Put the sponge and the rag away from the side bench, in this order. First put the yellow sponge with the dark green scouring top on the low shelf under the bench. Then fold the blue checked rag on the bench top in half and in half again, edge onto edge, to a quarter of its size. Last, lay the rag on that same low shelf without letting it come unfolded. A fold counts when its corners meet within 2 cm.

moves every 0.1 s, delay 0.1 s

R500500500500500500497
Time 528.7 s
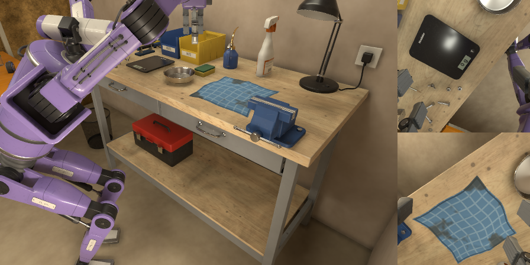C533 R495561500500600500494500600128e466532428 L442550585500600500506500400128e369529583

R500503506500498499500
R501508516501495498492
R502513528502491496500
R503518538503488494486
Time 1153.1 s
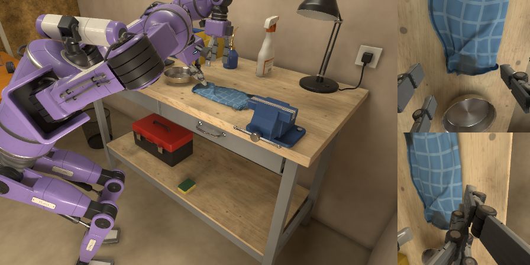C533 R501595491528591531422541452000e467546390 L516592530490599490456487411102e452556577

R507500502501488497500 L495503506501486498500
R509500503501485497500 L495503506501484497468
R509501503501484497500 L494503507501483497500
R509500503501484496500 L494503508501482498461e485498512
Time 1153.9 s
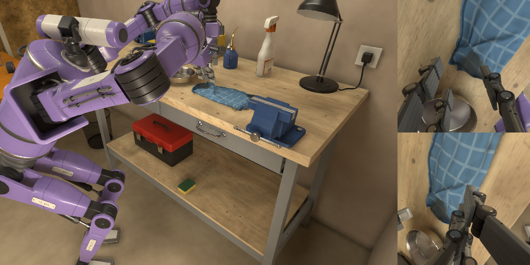C533 R508596495520587545455549425000e470554388 L511595536503599491502491400045e442556587

R505507516502484497500 L495505507501482498500
R504509519501484496500 L496505507500482498479
R503511521501484496500 L496505507500483498500
R502512523502484496500 L495505506500483498489
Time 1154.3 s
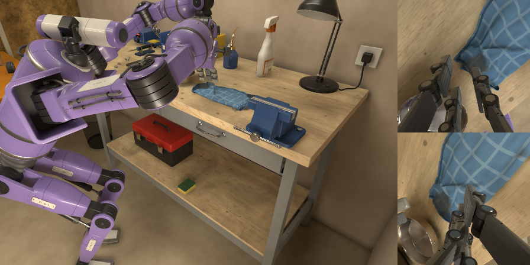C533 R510600503513585550477552418000e474559392 L509597539509599493529491405017e437557591

R502513524502485497500e510510518 L496506505499482498500
R501512524502485497500 L497507505499482499500
R501510520502487497500 L497508506499483499500
R501508515501491498500 L497509504498483499496
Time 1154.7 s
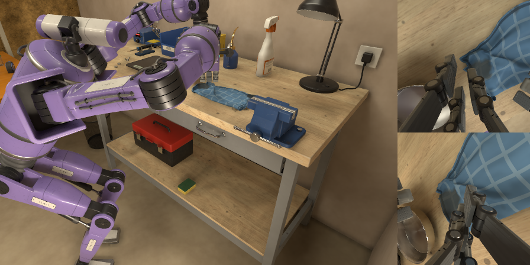C533 R510605513504584555499555416000e478564400 L507600542513599496554489416011e434558594

R501504508501495499500 L498509503498482499500
L498509503498482499500
L499510502497483499500
L499511502497483499495
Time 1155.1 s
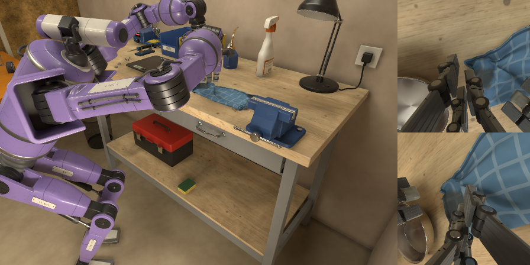C533 R511607516501583556505556417000e480567404 L506604543516599496574485434005e431559596

L499513502497483499500e495499502
L500514501497484500500e496500502
L501513500498489500500
R500500500 L501512499499495500500
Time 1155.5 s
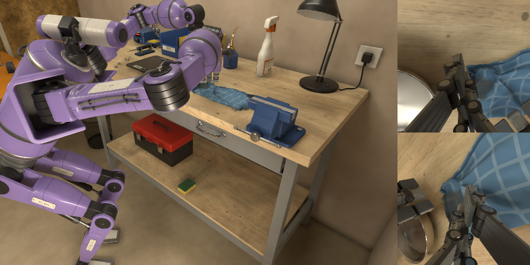C533 R511606516502583556505556417000e480567404 L506610544518598496588483455000e429560597

L501510499
L501508499
hold
L500501500
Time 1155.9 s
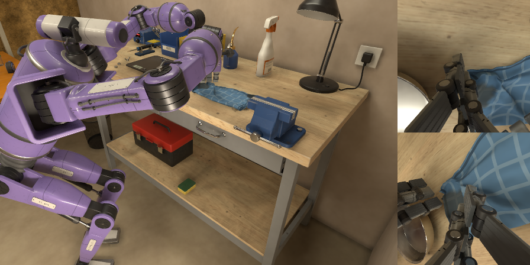C533 R511606516502583556505556417000e480567404 L507614543518598496589482457000e429561597

L500500500
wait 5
L500500500500499500500
hold
hold
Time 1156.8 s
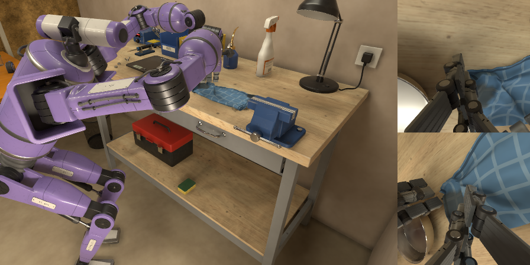C533 R511606516502583556505556417000e480567404 L507614543518598496589482458000e429561597

hold
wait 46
L500501500500497501500
L500501500500493502500
L499502500501489503500
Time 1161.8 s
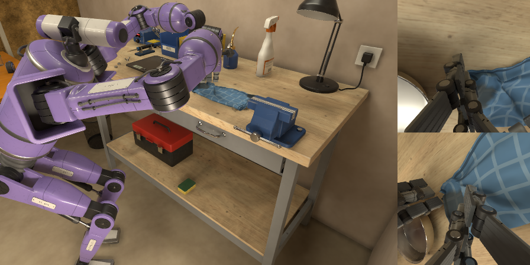C533 R510606516502583556505556417000e480567404 L507614543517598497591483461000e430561597

L499503501501487504500
L500505501500489503500
L500506500500492502500
L500506499
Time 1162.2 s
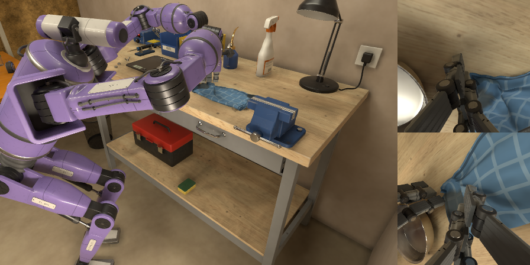C533 R511607516502583556505556417000e480567404 L506616544513599500597488477000e432561596

L501504499
hold
L500501500
hold
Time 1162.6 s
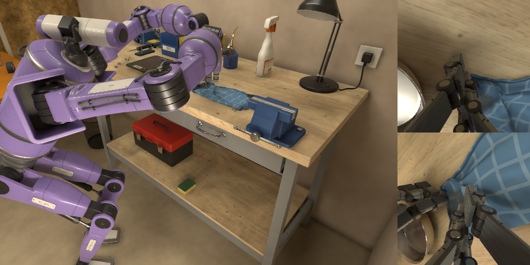C533 R511606516502583556505556417000e480567404 L507617543512599500597488479000e433561595

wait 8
L500501500
L500502500
hold
L500501500
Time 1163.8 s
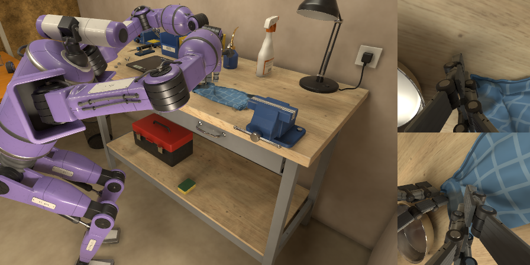C533 R511606516502583556505556417000e480567404 L506618543512599500597488479000e433562596

L500502500
L500502500
L500502500
hold
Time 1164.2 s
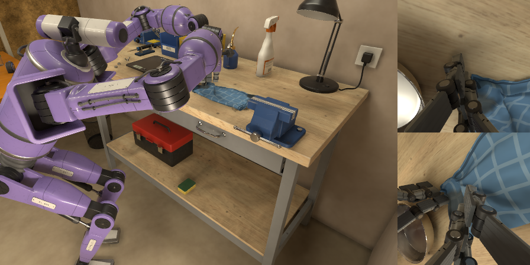C533 R510606516502583556505556417000e480567404 L506618543512599500597488479000e433562596

hold
hold
hold
hold
L500503500
hold
L500502500
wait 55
R500505503
R499510506
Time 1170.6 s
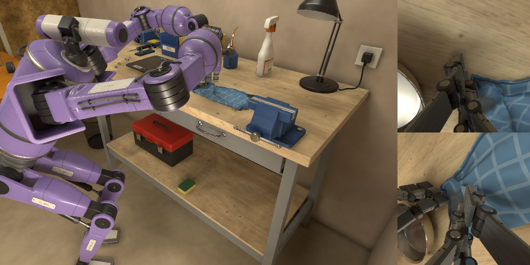C533 R510606516502583556505556417000e480567404 L506618543512599500597488479000e433562596

R499514509
R499517510
R499516507
R499512504 L500503500
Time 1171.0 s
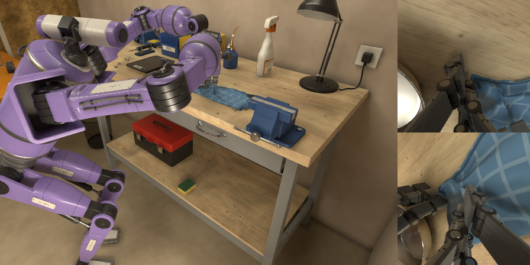C533 R510612520502583556505556417000e481570406 L506618543512599500597488479000e433562596

R499509502
R500507501 L500502500
hold
R500501500
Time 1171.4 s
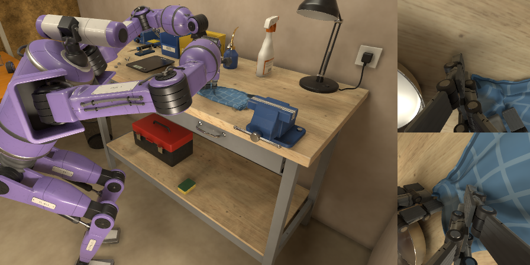C533 R510616521502583556505556417000e482572407 L506618543512599500597488479000e433562596

hold
hold
hold
L500503500
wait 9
R500501500
R500502500
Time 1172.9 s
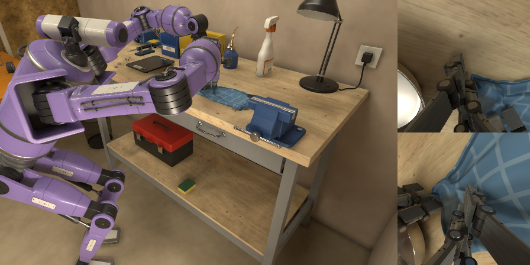C533 R510617521502583556505556417000e482572407 L506619543512599500597488479000e433562596

L501502500501500501500
hold
R499501498 L500503500
R498501497
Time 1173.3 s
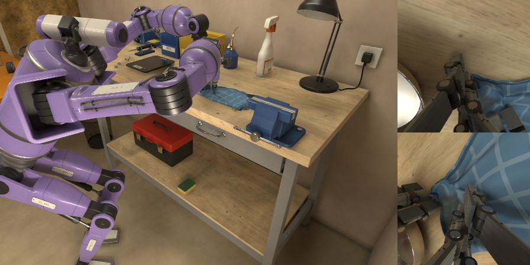C533 R510617521502583556505556417000e482572407 L507618543512599500597489479000e433562595

R497502495 L500502500
R497502494
R496501494
R496500495
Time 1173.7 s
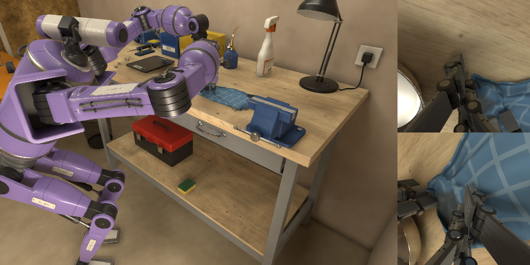C533 R508618518502583556505556417000e481572404 L506618543512599500597489479000e433562596

R496501495
R497501495
R498501496
R498501497
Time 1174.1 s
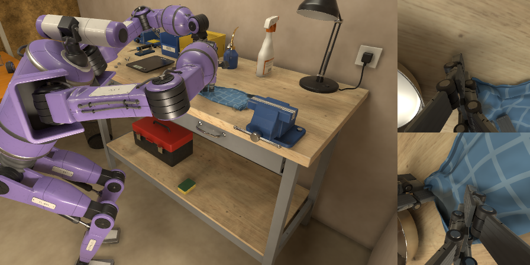C533 R506618516502583556505556417000e481572402 L506618543512599500597489479000e433562596

R499501499 L500503500
hold
hold
L500500501
L500498501
